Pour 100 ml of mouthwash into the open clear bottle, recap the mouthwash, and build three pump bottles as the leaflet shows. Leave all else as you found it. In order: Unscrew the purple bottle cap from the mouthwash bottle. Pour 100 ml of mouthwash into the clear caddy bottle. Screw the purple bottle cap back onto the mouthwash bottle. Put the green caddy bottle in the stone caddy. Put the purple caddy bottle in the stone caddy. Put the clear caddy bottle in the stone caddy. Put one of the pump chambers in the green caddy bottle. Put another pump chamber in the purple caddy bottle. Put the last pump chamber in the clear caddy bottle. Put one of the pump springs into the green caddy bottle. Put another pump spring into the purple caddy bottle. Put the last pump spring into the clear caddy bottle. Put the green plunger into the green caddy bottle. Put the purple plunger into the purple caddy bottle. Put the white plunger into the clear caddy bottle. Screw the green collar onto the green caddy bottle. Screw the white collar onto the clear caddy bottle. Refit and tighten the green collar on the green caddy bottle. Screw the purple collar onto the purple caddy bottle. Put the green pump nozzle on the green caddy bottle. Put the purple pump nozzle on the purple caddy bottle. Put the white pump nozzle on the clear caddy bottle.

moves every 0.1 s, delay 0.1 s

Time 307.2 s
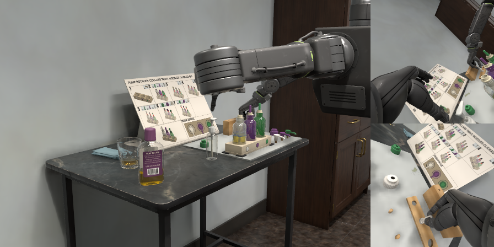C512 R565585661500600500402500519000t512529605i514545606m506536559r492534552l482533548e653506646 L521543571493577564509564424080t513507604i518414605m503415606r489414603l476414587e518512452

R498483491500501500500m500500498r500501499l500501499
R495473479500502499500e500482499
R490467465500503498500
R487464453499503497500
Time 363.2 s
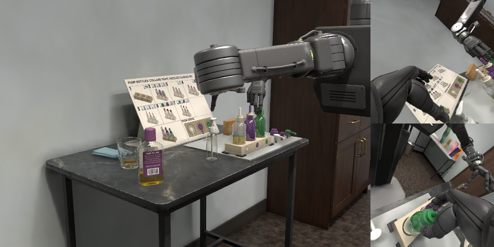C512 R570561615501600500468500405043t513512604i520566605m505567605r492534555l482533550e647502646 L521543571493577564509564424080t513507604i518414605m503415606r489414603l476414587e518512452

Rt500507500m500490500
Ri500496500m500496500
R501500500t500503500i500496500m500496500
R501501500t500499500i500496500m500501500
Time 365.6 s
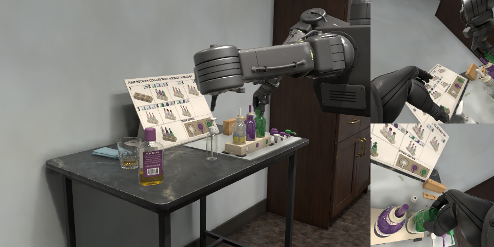C512 R571563615500600499489501599025t515521604i516558604m504558604r491536548l482535543e621476632 L521543571493577564509564424080t513507604i518414605m503415606r489414603l476414587e518512452

Rt504538481i502480494m500480492
R502499501t498533486i503483495m500485494r500500499
Rt495526491i501488497m499489496l500500499
Rt494517495i500492498m501493497r500501498
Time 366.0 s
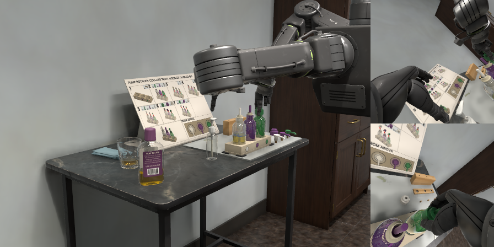C512 R571563615500600500506500600025t516520604i519558605m505557605r491536547l482535543e616473628 L521543571493577564509564424080t513507604i518414605m503415606r489414603l476414587e518512452

Rt494509498i500496499m500496499
Rt497506499i500498500m500496499r500501500
Rt500505499m500496499r500499502l500500501
R501498500t501503500i500499500m500498500r500499501
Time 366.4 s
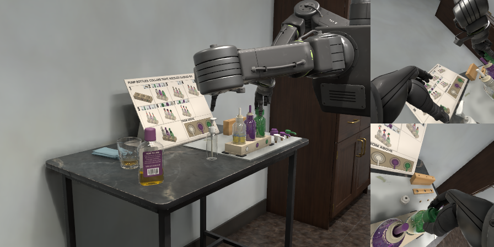C512 R571563615500600501506499600028t511518604i520559605m505559606r492537547l482535542e616473628 L521543571493577564509564424080t513507604i518414605m503415606r489414603l476414587e518512452

R501494500t501501500i500500499m500499500r500500499l500500499e500492495
R501492500500497500500t501500500i500501500m500501500l500500499e501486492
R501493500500490500500t500500499i500502500m500502500e502481489
R501496500500476500500t500499499i500502500m500502499e509481493
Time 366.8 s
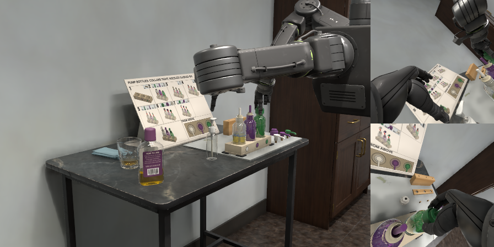C512 R571561615500600501502499600031t512517604i520560605m505561606r492537546l481535542e616470626 L521543571493577564509564424080t513507604i518414605m503415606r489414603l476414587e518512452

R501498500500459500500t500497500i500503500m500503500l500500501
R502499500499444499500t500492500i500508500m500507500r500500503l501498502e543504525
R502500499499435499500t500494500i500506500m500505500r500499503l500499504e564527543
R502500499499431500500t500497500r500498504l501498505e579547551
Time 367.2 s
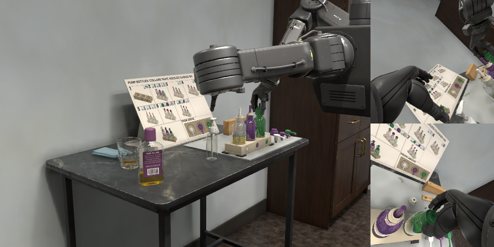C512 R570561615502600500452501587043t512511604i520566605m505567606r492536548l482534544e627469631 L521543571493577564509564424080t513507604i518414605m503415606r489414603l476414587e518512452

R502500500500430501500r500498506e584558545
R502499501500431502500r500499503e580558533
R503499502500432502500l500500501e568551520
R502499502500434502500r500500502l500500501e548535510
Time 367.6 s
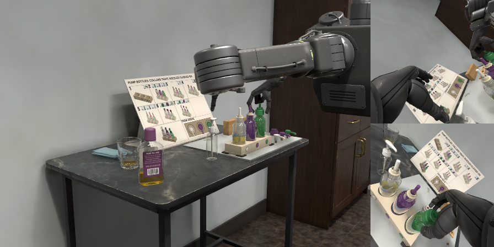C512 R571562614503600500404503529043t512511604i520567605m505567605r492534552l482533547e651486644 L521543571493577564509564424080t513507604i518414605m503415606r489414603l476414587e518512452

R501499502500437502500r500500502
R499498502499441503500l500500501e513518503
R498497502499441503500r500500502l500500501e503529505
R499498500498438502500l500500501
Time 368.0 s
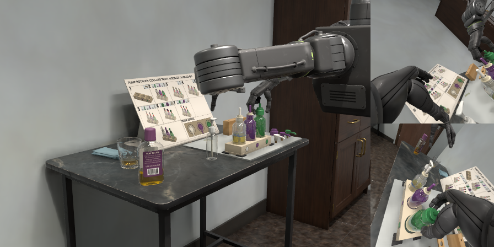C512 R571562615503600502407503462043t512511604i520567605m505567605r492534554l482533549e658492645 L521543571493577564509564424080t513507604i518414605m503415606r489414603l476414587e518512452

R500498499497434501500l501500501
R501498498497432501500
R500498497497447501500
R500498497497468501500
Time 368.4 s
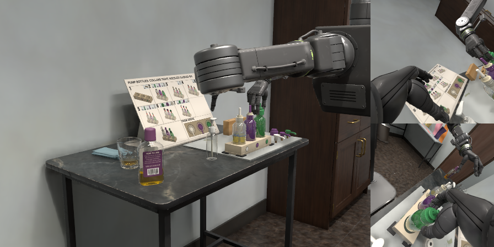C512 R571561615501600502454502411043t512511604i520567605m505567605r492534556l482533550e650501646 L521543571493577564509564424080t513507604i518414605m503415606r489414603l476414587e518512452

R501498498498486501500
hold
hold
R501500500
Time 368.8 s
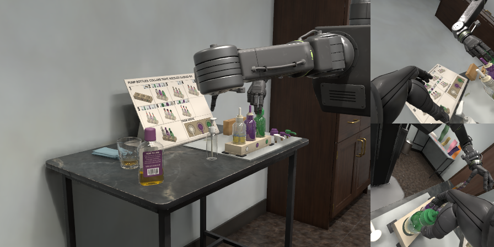C512 R571561615500600500465500406043t512511604i520567605m505567605r492534556l482533550e648503646 L521543571493577564509564424080t513507604i518414605m503415606r489414603l476414587e518512452

hold
Rt501505500i500496500m500495500
R500499499t501510500i500490500m500490500
R500499498t501510499i500495500m500495499r500500499
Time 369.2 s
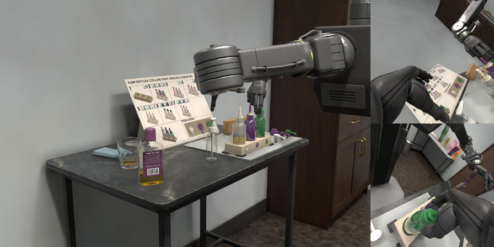C512 R571561615500600500465500406035t513515604i520563605m505562605r492534556l482533550e648503646 L521543571493577564509564424080t513507604i518414605m503415606r489414603l476414587e518512452

Rt500499500i500499500m500499500r500499500
Rt499500500i500499500m500498500
R501501499t502522494i499487497m500487496r500500499l500500499
R501503499t505542481i498477492m499478490r500500497l500500498
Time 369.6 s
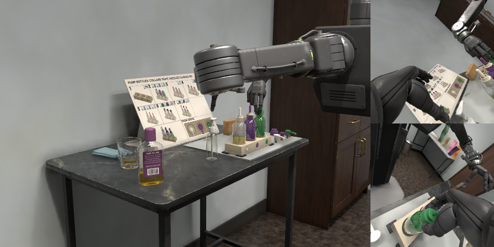C512 R570561615500600500465500406028t513518604i520559605m505559605r492534555l482533549e648503646 L521543571493577564509564424080t513507604i518414605m503415606r489414603l476414587e518512452

R501506500t507549470i497473489m499474486
R501507500500504500500r500500498l501500498
R501506500500513500500t507548469i496473489m500474487r500500498l501500498e506497500
R501506500500527499500t507546472i497474490m500475488r500500498
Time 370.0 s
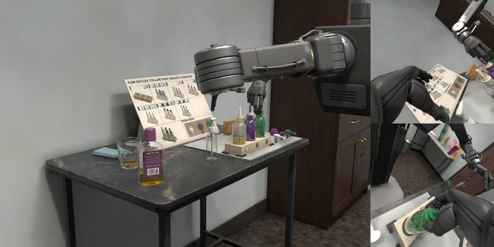C512 R571562615500600500461500408024t513521604i520557605m504558604r492534552l483533547e649503646 L521543571493577564509564424080t513507604i518414605m503415606r489414603l476414587e518512452

R501506500501543499500t505541478i497478492m500478491r500500498l500500498
R501506500501555500500t505536484i498482494m499482493r500500498l500500498
R501506500500560501500t508529489i501487496m500486495r500500498e524478497
R500506499499560501500t511521494i499491498m501487496r500500498l500500498e517490498
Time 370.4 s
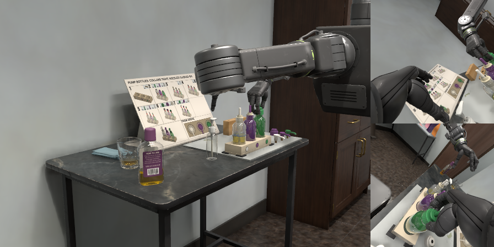C512 R571562615502600502420503440020t506523603i520555604m504557605r492534550l483533545e656498646 L521543571493577564509564424080t513507604i518414605m503415606r489414603l476414587e518512452

R501504499499561501500t512513497i498494499m501491498r500500498e513506500
R500504499499564502500t513510499i498496500m500492499r500501498l500501499
R500504501500567503500t511509499i498497500m500493499
R499503501501569503500t510509499i498498500m500494499r499502500l500501500e472510502
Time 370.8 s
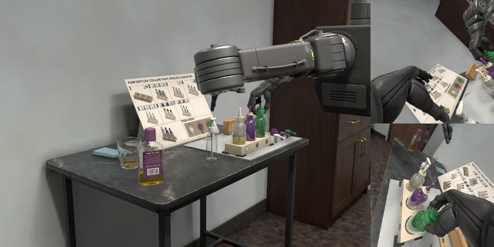C512 R571563615503600500400503503026t507518604i521556605m505558606r492534548l482534543e658500646 L521543571493577564509564424080t513507604i518414605m503415606r489414603l476414587e518512452

R499502501501570503500t508508500r499501501l500501501e455499500
R499500499501569503500m500494499r500500502l500500502e438479494
R499500498502569502500t506513498i499495499m500492498r500500502l500500502e422453483
R500500499502568501500t506519495i499493498m500490497r500500501l500500501e413431466
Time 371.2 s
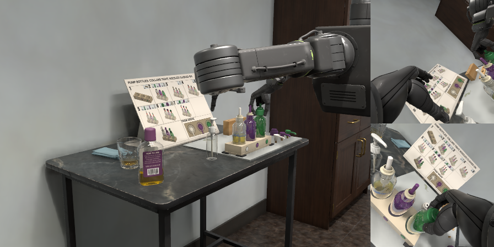C512 R570564614501600497430503571026t511518605i520557605m505557606r492535549l482534545e642496645 L521543571493577564509564424080t513507604i518414605m503415606r489414603l476414587e518512452

R501499502503569500500t506515497i499494499m500492498r500501499l500501499e414427453
R502498504504566500500t503511498m500495498r500501498e426439448
R502498503504548500500t503509498i499495499e449462460
R502498502503528500500t501508499m499496499r499500500
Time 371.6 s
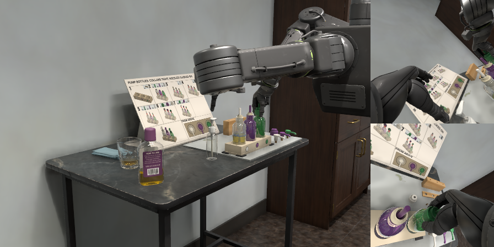C512 R570564615500600499492501600025t515519605i520557606m506556606r492536548l482535544e619476631 L520543571493577564509564424080t513507604i518414605m503415606r489414603l476414587e518512452

Rt500507499i500496499m500497499r500499501l500499501
Rt499506499r500499502l500499502
Rt499506499m500498499r500499503l501499503
Rt499505499i500497499
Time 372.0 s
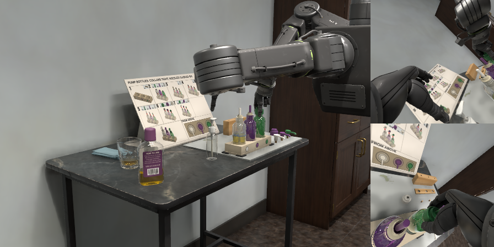C512 R571564615500600500502500600025t514518605i520557606m505556606r492535550l482534546e616474628 L521543571493577564509564424080t513507604i518414605m503415606r489414603l476414587e518512452

Rr500500502
R501496500t500503500i500499500m500499500r501500500
R502492500t501500500i499500500m501500500r500500499l499500499e501491495
R502490500500497500500t501499500i500501500m500501500e502484492
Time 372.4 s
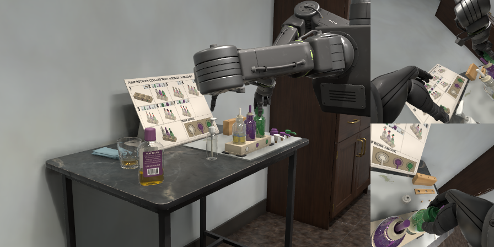C512 R570563615500600500502500600027t514518605i520558606m505556606r492535551l482534547e617473628 L521543571493577564509564424080t513507604i518414605m503415606r489414603l476414587e518512452

R501492500500491500500t500499500i500502500m500502500l500500499e502480489
R501495500500477500500t500498500i500502500m500502500e509481493
R501498500500459500500t500497500i500503500m500503500
R501499499500444500500t499493500i500508500m500510500r500500502l500500501e543505524
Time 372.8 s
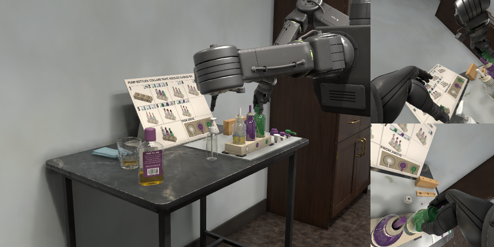C512 R570561615500600500481500598032t514515605i520560606m505559606r491534551l482534546e619467626 L520543571493577564509564424080t513507604i518414605m503415606r489414603l476414587e518512452

R502499499500436500500m500509499r500499502e563528542
R502500499500433500500t499497500m500506499r500500502e577548549
R502500500500432500500r500500502l500500501e581558543
R502499501500432501500l500500501e578558531
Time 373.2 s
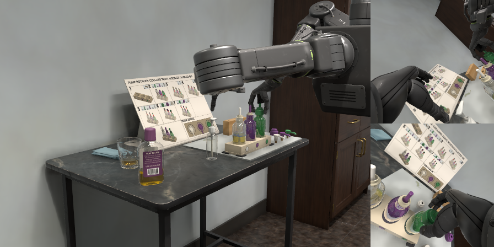C512 R570562614502600499421502561044t513510605i520567606m505567605r492534553l482534547e640478640 L521543571493577564509564424080t513507604i518414605m503415606r489414603l476414587e518512452

R502499501500432501500r500500502l500500501e567552520
R502499502500434502500l500500501e548536510
R501499502499437502500l500500501
R499498502499440503500r500500501e512520503
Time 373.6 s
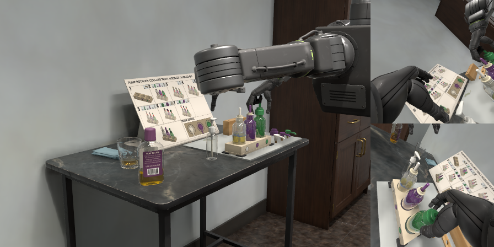C512 R571562614504600501400504491044t513511605i520567606m505567605r492534555l481534548e657490645 L521543571493577564509564424080t513507604i518414605m503415606r489414603l476414587e518512452

R498498501498440503500l501500501e503530505
R499498500498438502500
R500498500497434501500
R501498498497436501500l500499501
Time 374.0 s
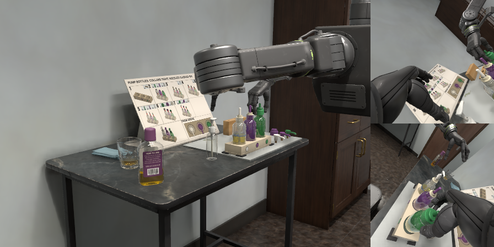C512 R571562615502600503428503431044t513511605i520567606m505567605r492534556l482534549e655499646 L521543571493577564509564424080t513507604i518414605m503415606r489414603l476414587e518512452

R500498497497452501500
R500498497
hold
hold
